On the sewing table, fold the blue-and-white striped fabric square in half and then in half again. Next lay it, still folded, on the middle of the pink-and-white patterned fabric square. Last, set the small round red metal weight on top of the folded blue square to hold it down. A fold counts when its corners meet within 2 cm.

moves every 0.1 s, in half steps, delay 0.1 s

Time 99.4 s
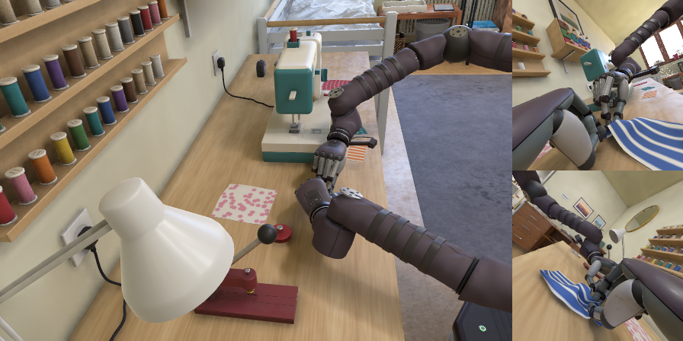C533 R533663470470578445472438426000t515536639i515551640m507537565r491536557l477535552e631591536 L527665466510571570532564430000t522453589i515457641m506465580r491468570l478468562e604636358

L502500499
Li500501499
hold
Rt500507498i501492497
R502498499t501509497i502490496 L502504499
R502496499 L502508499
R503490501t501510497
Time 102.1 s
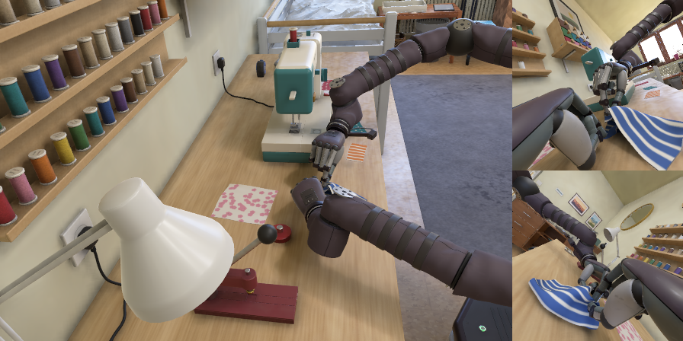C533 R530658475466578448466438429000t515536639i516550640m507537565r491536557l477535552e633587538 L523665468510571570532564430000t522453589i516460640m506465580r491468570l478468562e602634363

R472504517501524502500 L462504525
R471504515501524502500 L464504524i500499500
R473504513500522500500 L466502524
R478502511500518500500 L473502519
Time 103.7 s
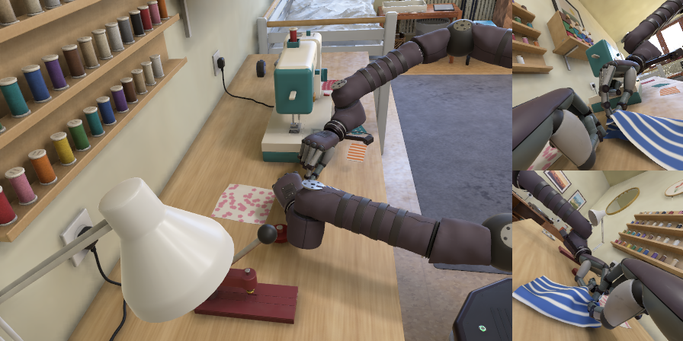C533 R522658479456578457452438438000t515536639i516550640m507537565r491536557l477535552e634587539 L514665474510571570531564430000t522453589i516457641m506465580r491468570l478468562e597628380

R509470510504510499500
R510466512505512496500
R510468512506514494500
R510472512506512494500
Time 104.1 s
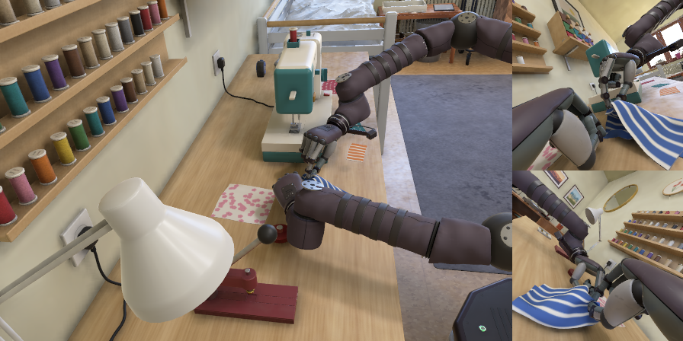C533 R523653482454580461447440440000t515536639i516550640m507537565r491536557l477535552e637581541 L514665474510571570531565430000t522453589i515457641m506465580r491468570l478468562e597628381

R511478509506510494500
hold
R505494503
hold
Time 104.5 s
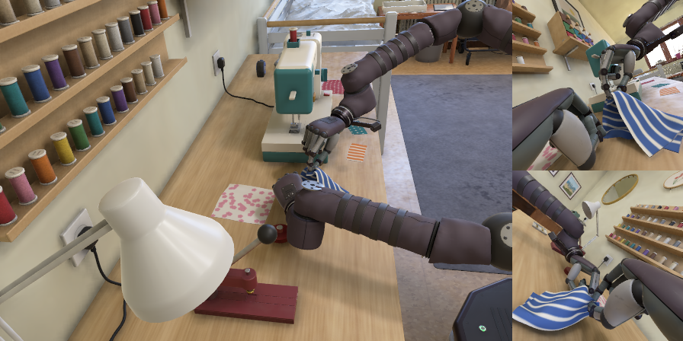C533 R524650483455583466442444441000t515536639i516550640m507537565r491536557l477535552e639575540 L514665474510571570531565430000t522453589i515457641m506465580r491468570l478468562e597628381

hold
Li500500501
L503504501
L503496501i500501501
L504488499
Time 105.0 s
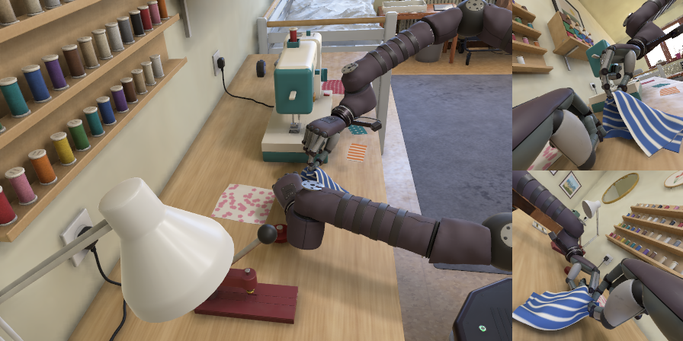C533 R524650483455583466442444441000t515536639i516550640m507537565r491536557l477535552e639575540 L514665474510571570531564430000t522453589i516457641m506465580r491468570l478468562e597628380

L503478497i499500500
L501468489497498499500i499498501
L500458473487488494500i500498500
L503454457475476489500e495444401
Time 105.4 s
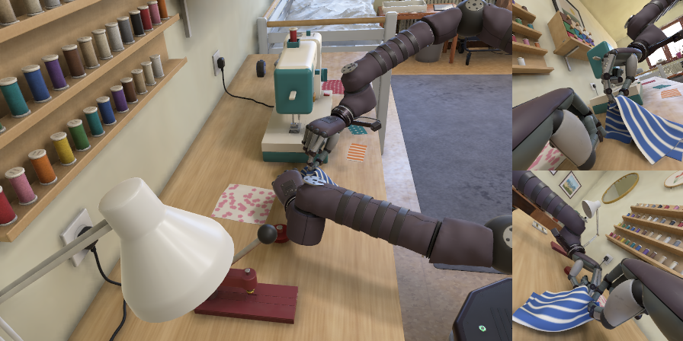C533 R524650484455583466442444441000t515536639i516550640m507537565r491536557l477535552e639575540 L513661472510572568534562429000t522453589i515456642m506465580r491468570l478468562e596626375

L512450446465466484500i500499500e495398380
L520452445460462479500i500501499
L528456449457458476500
L530460455455458477500
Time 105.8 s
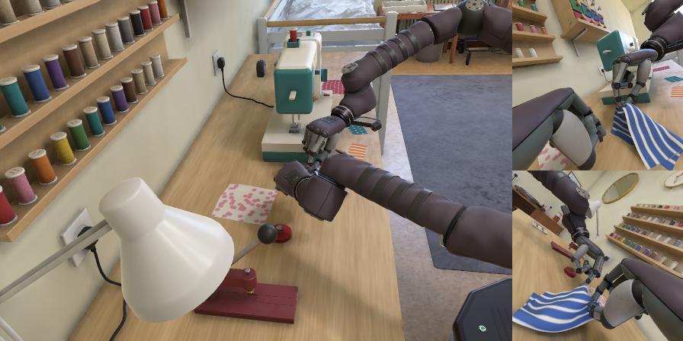C533 R524650483455583466442444441000t515536639i516550640m507537565r491536557l477535552e639575540 L515653463506586551555540427000t522453589i515457641m506465580r491468570l478468562e596603357

L536462461455458477500
L537460465455456479500
L538460469458458480500
R503498501 L536462476460460481500
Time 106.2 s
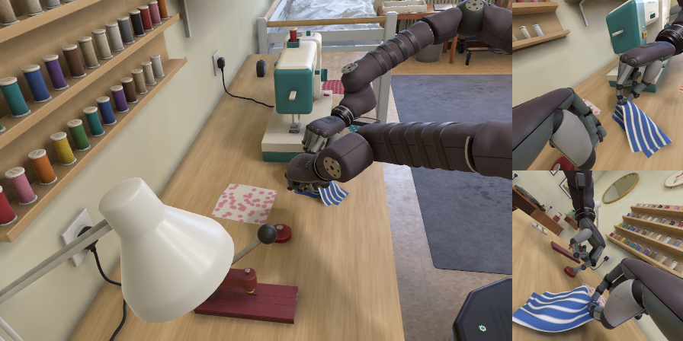C533 R524650483455583466442444441000t515536639i516550640m507537565r491536557l477535552e639575540 L522648456508595529576513437000t522453589i516458641m506465580r491468570l478468562e601564365

L532470483472472486500
L530478490483484493500
R501498497 L520488491
L511494496
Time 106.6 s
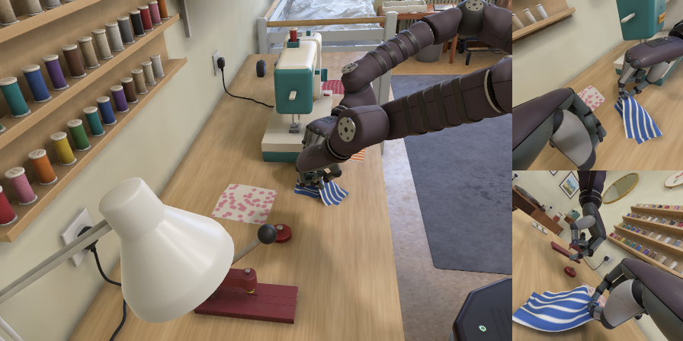C533 R524651484455583466442444441000t515536639i516550640m507537565r491536557l477535552e639575540 L527644452511598518584501446000t522453589i516458641m506465580r491468570l478468562e607550373

hold
hold
hold
hold
Lt500500501i500498500
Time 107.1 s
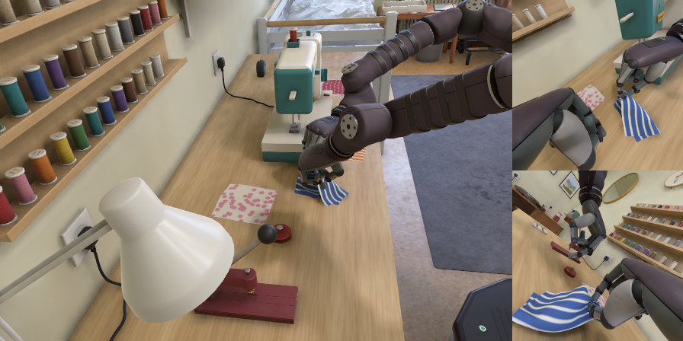C533 R524650483455583466442444441000t515536639i516550640m507537565r491536557l477535552e639575540 L527644452511598518584500446000t522453589i516457641m506465580r491468570l478468562e608550373

L502498499t500500513i498485504
R502498499 Lt497517540i497466505
Lt495550549i497445501
Lt495564533i501449496
Lt497551509
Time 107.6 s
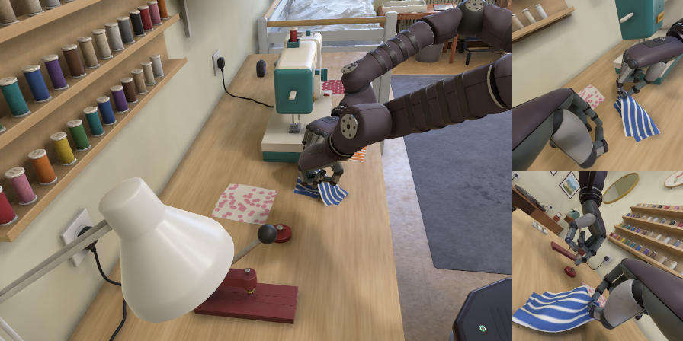C533 R524650483455583466442444441000t515536639i516550640m507537565r491536557l477535552e639575540 L527644452511598518584500446031t518484638i512412645m506465580r491468570l478468562e608550373

Lt498527496i502487497
hold
hold
hold
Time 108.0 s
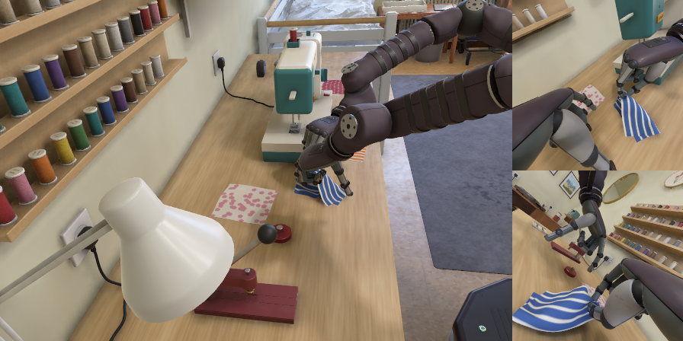C533 R524651484455583466442444441000t515536639i516550640m507537565r491536557l477535552e639575540 L527644452511598518584500446082t515524638i515390641m506465580r491468570l478468562e608550373

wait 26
L503498501t500499500i500501500
L503502510t500489502i500512500e493510504
L503506522t500488502
L505512534t500484502i500511500
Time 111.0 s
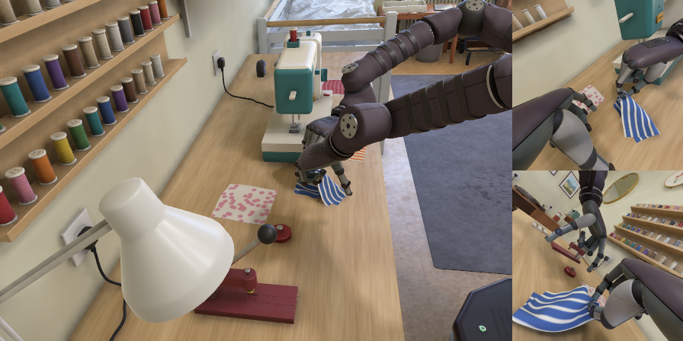C533 R524651484455583466442444441000t515536639i516550640m507537565r491536557l477535552e639575540 L527644454511598518584500446067t515515639i515400641m506465580r491468570l478468562e607551374

L503518543500502500500t500494500i500511500
L505524547t500496500i500505500
L504530545500504500500t500497500i500504500
L505534542i500502500
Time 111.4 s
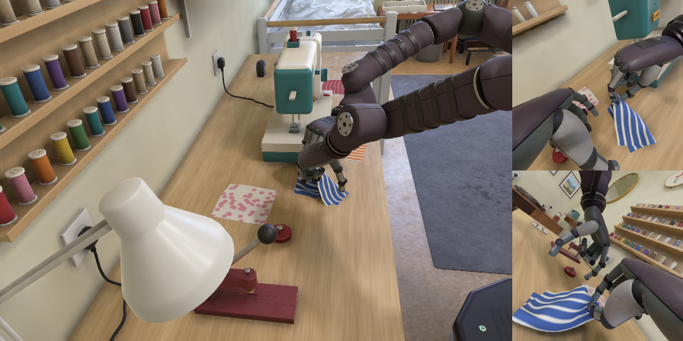C533 R524651484455583466442444441000t515536639i516550640m507537565r491536557l477535552e639575540 L528648462512598517584500445055t515507640i515409641m506465580r491468570l478468562e605553380

L503540537t500492501i500508500m500500497r500500498l500500498
L502540533500502500500t500498500i500503500m500500499r501500500l500501500
L502540525t500501500i500499500m500500501r500500501l500500501
L504534518501502502500r500500501
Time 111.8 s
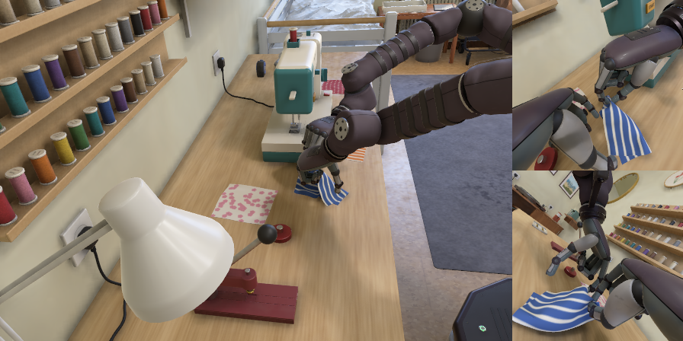C533 R524651484455583466442444441000t515536639i516550640m507537565r491536557l477535552e639575540 L528655468512598517583499444049t515503640i515413641m506465579r492468570l478469562e603557387

L501528510m500500501
L502516506
L501506502500500500500
L502500499
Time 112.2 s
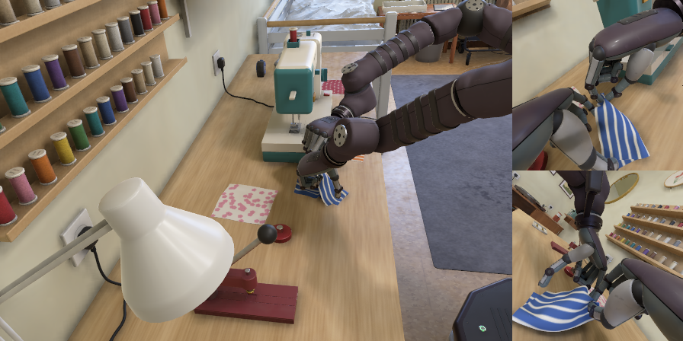C533 R524651484455583466442444441000t515536639i516550640m507537565r491536557l477535552e639575540 L528659470511598517582500443052t515505640i515411641m506465580r491468570l478468563e602559390

hold
hold
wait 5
L502510499501500502500
L502522499503500503500
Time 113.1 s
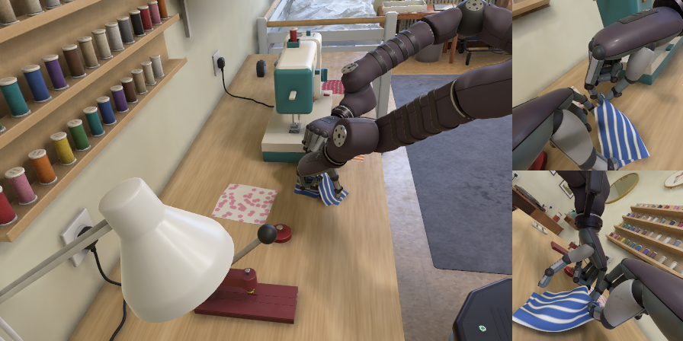C533 R524651484455583466442444441000t515536639i516550640m507537565r491536557l477535552e639575540 L528660470511598517582500443052t515505640i515411641m506465580r491468570l478468563e602559390

L504528499
L502522499
L502516499
L501510497
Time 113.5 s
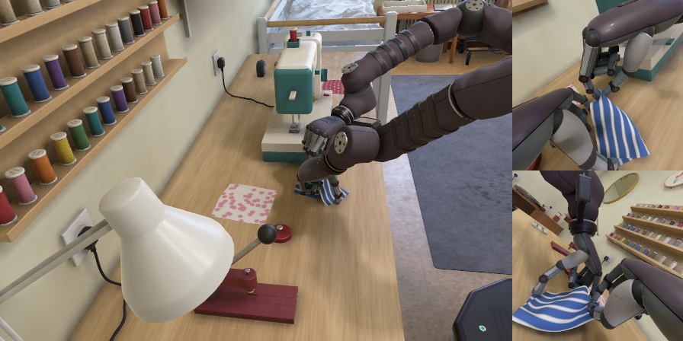C533 R524651484455583466442444441000t515536639i516550640m507537565r491536557l477535552e639575540 L528664470511598518582502443052t515505640i515411641m506465580r491468570l478468563e602559394

Li500501500
Lt500498500i500503500m500500499l500500499
L503506497t500499500i500502500
L505506496t500503500i500497500
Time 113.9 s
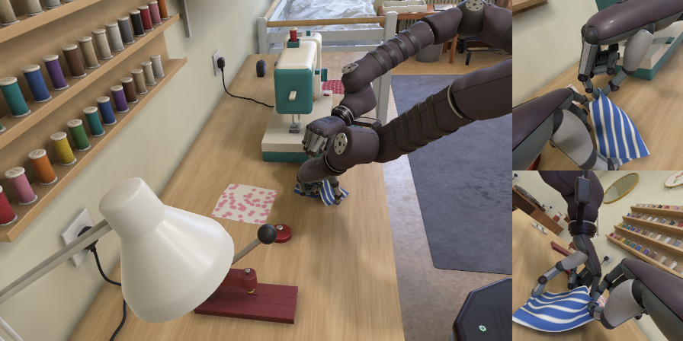C533 R524651484455583466442444441000t515536639i516550640m507537565r491536557l477535552e639575540 L528664470511598518582501443051t515505640i515413641m506465579r491468570l478468562e602559393

L506506494t500505500i500493500m500500501
L508506493t500506500l500500501
L508506491t500510500i500494500
L508506493t499511499i500495500
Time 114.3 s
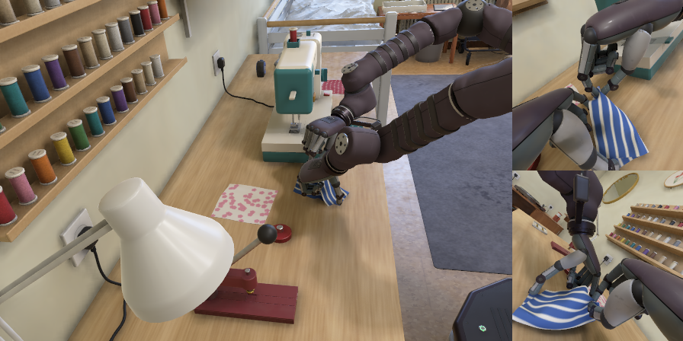C533 R524651484455583466442444441000t515536639i516550640m507537565r491536557l477535552e639575540 L529664470511598518582501443059t516510640i515406641m506465580r491468570l478468563e603558394

L508504493t499511499i501495500
L508504493t498509498i500494500
L508502493t499506498i500494500
L509502495
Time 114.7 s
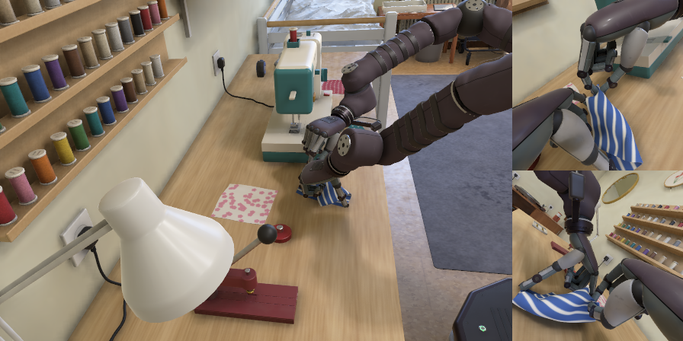C533 R524650484455583466442444441000t515536639i516550640m507537565r491536557l477535552e639575540 L530665469510598518582502443075t515522638i515400641m506465580r491468570l478468563e604556396

L507502496i500496499
Lt500497501
L505500496t500495502
Lt500495502
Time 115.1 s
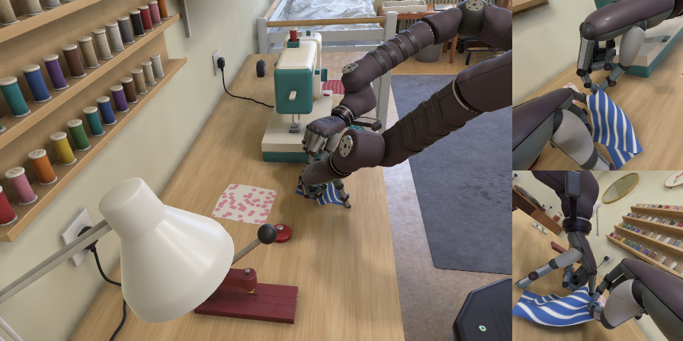C533 R524651484455583466442444441000t515536639i516550640m507537565r491536557l477535552e639575540 L530665468510598518582502443076t515522638i515396640m506465580r491468570l478468563e605556397

Lt500495501
Lt500496501i500502500
Lt500495502i500507501m500500499l500500499
Lt500491503i500512501m500500496r500499497l500500497
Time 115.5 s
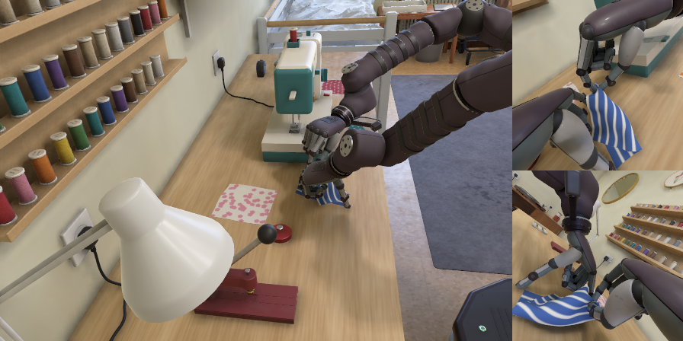C533 R524650484455583466442444441000t515536639i516550640m507537565r491536557l477535552e639575540 L530665468511598518582502443073t515519639i515398640m506465580r491468570l478468563e605556396

L501490497501500502500t500493502i500509501r500500496
L503482495501496504500t500496501i500505500m500500496r500500496l500500497
L497474484504490507500t500501499i500497500m500500496r500499497l500499497
L488466476508480512500t500505499i500492500m500500504r500500504l500500503
